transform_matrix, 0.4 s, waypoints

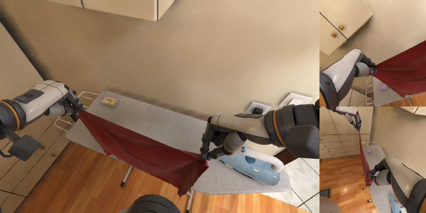R 236 128 1324, -39 21 -90, 57 82 -6, 0, tips 9 43 124, 19 49 125, 7 45 63, -10 43 56, -22 42 51. L 236 469 1322, 38 -2 -93, -93 -3 -37, 0, tips 14 -43 126, 21 -53 127, 4 -50 126, -12 -47 122, -27 -49 109. Camera 73 179 1664, 58 21 -79, 35 -94 1
right matrix: -0.724 0.570 -0.388 0.236 0.533 0.820 0.210 0.128 0.438 -0.055 -0.897 1.324; gripper: 0.000; thumb: 0.009 0.043 0.124; index: 0.019 0.049 0.125; middle: 0.007 0.045 0.063; ring: -0.010 0.043 0.056; little: -0.022 0.042 0.051
left matrix: 0.019 -0.927 0.375 0.236 -0.999 -0.027 -0.017 0.469 0.026 -0.375 -0.927 1.322; gripper: 0.000; thumb: 0.014 -0.043 0.126; index: 0.021 -0.053 0.127; middle: 0.004 -0.050 0.126; ring: -0.012 -0.047 0.122; little: -0.027 -0.049 0.109

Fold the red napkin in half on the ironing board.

right matrix: -0.736 0.548 -0.397 0.222 0.517 0.834 0.192 0.127 0.437 -0.064 -0.897 1.316; thumb: 0.017 0.055 0.119; index: 0.019 0.034 0.119; little: -0.021 0.041 0.052
left matrix: 0.002 -0.927 0.375 0.224 -1.000 -0.004 -0.006 0.470 0.007 -0.375 -0.927 1.320; thumb: 0.017 -0.061 0.119; index: 0.020 -0.040 0.122; middle: 0.004 -0.045 0.123; ring: -0.012 -0.048 0.122
